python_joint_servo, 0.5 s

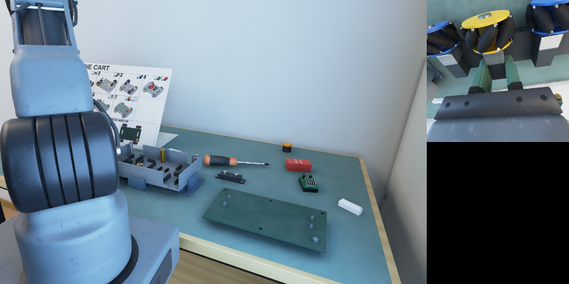R joints -45 42 86 0 52 -128, 434 368 59, 0 0 -100, 13 99 0, 26. Torso joints 511. Base. Camera -190 -256 362, 91 23 -35, 26 -97 3
arm.servo_j([-0.777, 0.728, 1.503, 0.001, 0.906, -2.233])
arm.gripper.move(0.026)
torso.move(0.511)
base.move(0.000, 0.000, 0.000)

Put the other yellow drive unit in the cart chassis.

arm.servo_j([-0.751, 0.587, 1.531, 0.003, 1.024, -2.120])
arm.gripper.move(0.000)
